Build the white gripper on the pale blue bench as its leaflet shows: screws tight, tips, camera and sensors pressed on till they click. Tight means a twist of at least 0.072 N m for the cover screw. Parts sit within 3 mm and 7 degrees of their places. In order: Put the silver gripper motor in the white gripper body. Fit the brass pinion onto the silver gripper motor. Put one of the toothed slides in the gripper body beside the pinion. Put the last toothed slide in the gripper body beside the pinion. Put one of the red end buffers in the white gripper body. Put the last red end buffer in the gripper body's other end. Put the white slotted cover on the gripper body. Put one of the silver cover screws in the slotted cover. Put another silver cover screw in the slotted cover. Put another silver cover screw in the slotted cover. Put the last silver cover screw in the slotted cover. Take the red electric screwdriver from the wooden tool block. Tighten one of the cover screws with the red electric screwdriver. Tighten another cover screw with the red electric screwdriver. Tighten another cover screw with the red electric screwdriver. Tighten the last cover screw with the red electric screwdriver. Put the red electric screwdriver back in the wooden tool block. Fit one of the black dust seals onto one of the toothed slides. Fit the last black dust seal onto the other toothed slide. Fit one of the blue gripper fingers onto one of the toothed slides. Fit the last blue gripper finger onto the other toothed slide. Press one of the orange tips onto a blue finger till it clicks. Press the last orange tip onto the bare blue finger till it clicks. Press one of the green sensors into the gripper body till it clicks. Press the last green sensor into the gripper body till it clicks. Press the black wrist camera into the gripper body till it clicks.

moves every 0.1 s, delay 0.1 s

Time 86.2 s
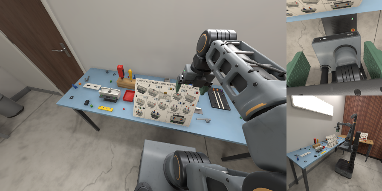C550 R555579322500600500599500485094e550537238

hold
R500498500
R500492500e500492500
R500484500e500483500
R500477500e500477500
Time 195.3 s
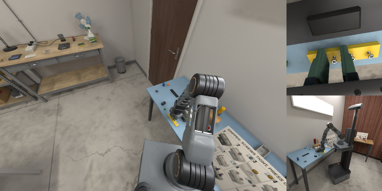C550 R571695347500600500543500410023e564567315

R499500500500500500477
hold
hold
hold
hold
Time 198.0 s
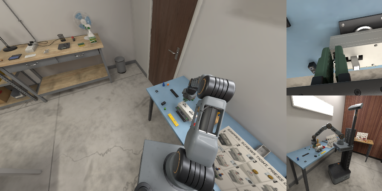C550 R597671377500600500543500410008e573568314

hold
R500505500498500499500
R500509500497500499500
R500508501
hold
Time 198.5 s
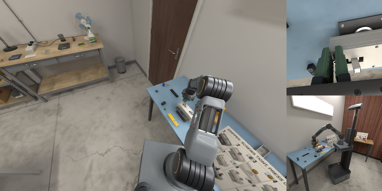C550 R597673377501600498543498410008e573570315

hold
R500503499
R500505499
R500505499
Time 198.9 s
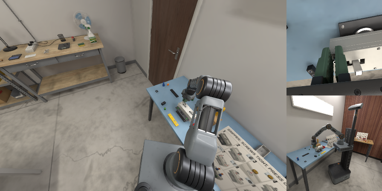C550 R597674377501600498543498410008e573571316

hold
R500501499
hold
R500501499499500500514
R500501499499500500510
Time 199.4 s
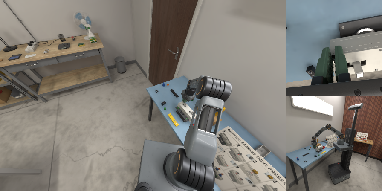C550 R597674377501600498543498410008e573571316

hold
hold
hold
hold
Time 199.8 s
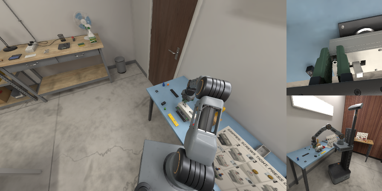C550 R597675377501600497543497410017e573572316

hold
hold
R500485500
R497471499500500500505
R485467493
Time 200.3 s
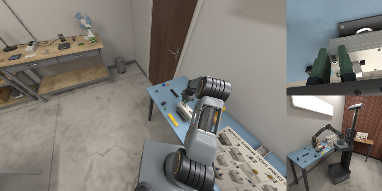C550 R597673376501600497543497410018e573571315

R472475486
R463491477
R462507469500500500500
R468521463501500500500
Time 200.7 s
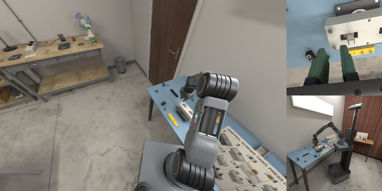C550 R587663371501600497543497410023e567560309

R475528459
R480531457501500501500
R480531457
R481530459501500501500
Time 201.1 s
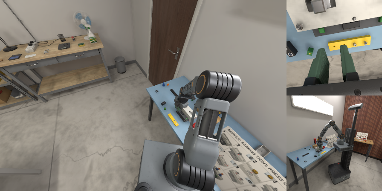C550 R576674354501600499543498410023e563556306

R482530461
R488529472
R493526485
R497516495
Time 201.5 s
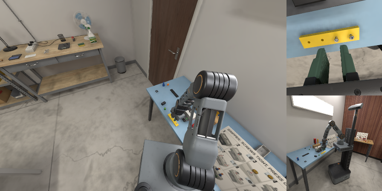C550 R569686339500600500543500410023e562558308

R499506498
R500500500501500500500
hold
hold
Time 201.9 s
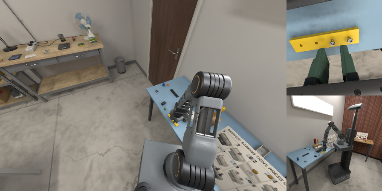C550 R568690338500600500543500410023e562560310

R507505503
R513509506
R514511507
R511509506
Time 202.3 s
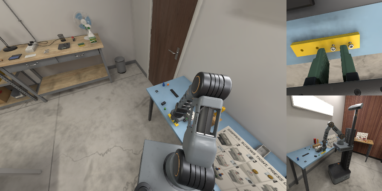C550 R571692339500600500544500410023e564562312

R506506503
hold
hold
R500500500500500500477
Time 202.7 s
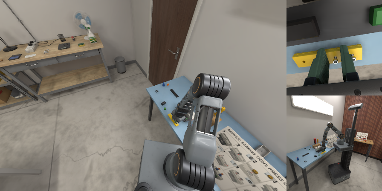C550 R574695341500600500543500410023e566565313

hold
hold
hold
hold
hold
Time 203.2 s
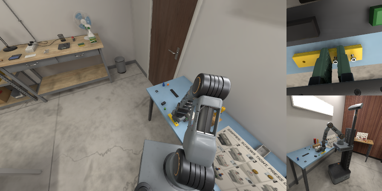C550 R574695341500600500544500410009e566565313

hold
hold
R500488500
R501474500
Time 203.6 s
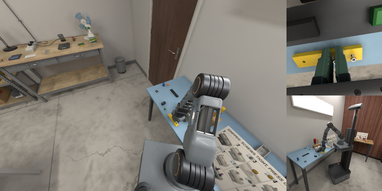C550 R574695341500600500544500410008e566565313

R507463498
R516460496
R529464494
R538469493
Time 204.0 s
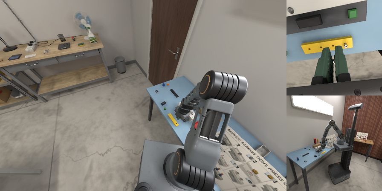C550 R578679340500600501544501410008e566555304

R542472493
R543474494
R545478499
R547484506
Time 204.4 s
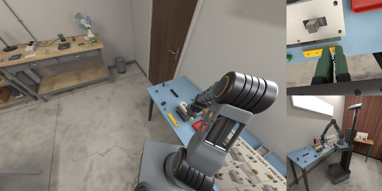C550 R595668337500600501544501410008e571550294

R545494512
R539503514
R523513510
R509518505
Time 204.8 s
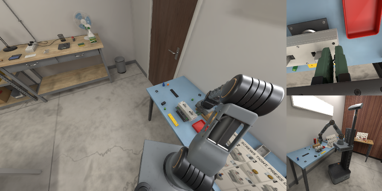C550 R613666342500600500543500410008e579553294

R500514501
hold
hold
hold
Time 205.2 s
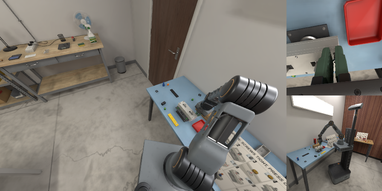C550 R613671342500600500544500410008e581556298

R499505501
R499509501
R499508501
hold
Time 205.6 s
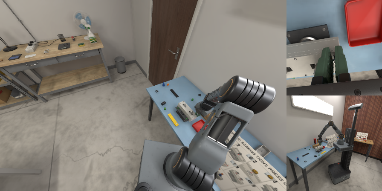C550 R613673343500600500544500410008e582557298

hold
hold
R500502500
R500504500
R501504500
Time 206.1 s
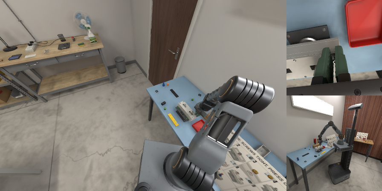C550 R613674343500600500544500410008e582558299

R500502500
hold
hold
R500500500500500500515
R500500500500500500510
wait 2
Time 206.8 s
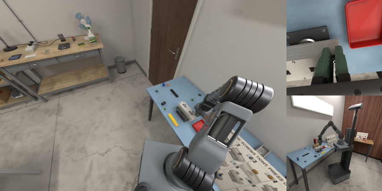C550 R613674343500600500544500410008e582558299

hold
hold
hold
hold
R499485500
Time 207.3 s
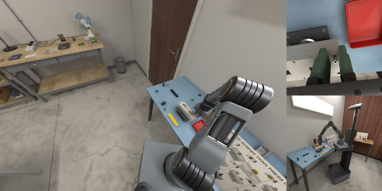C550 R613674343500600500544500410018e582558299

R496472498500500500505
R479474491500500500500
R461490482
R451506482
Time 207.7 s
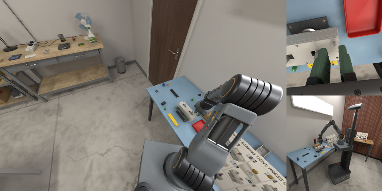C550 R607666340500600500543500410022e578553295

R450518485
R451528489
R453533491
R454533493
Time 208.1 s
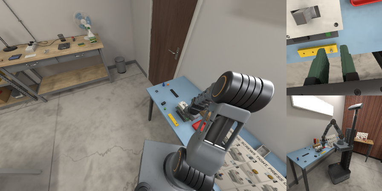C550 R587674334500600500543500410023e570550295

R457532494
R470530495
R484526496
R494516498
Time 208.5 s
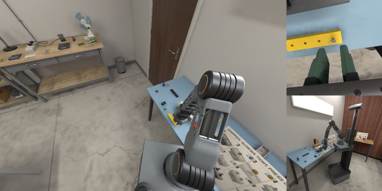C550 R572687331500600500544500410023e565556305

R499506500
hold
hold
hold
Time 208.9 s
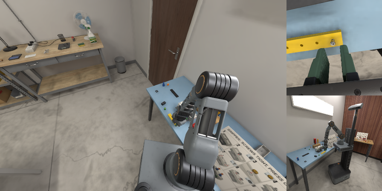C550 R571690331500600500544500410023e565559308

hold
R506505503
R512510506
R514512506
R512510505
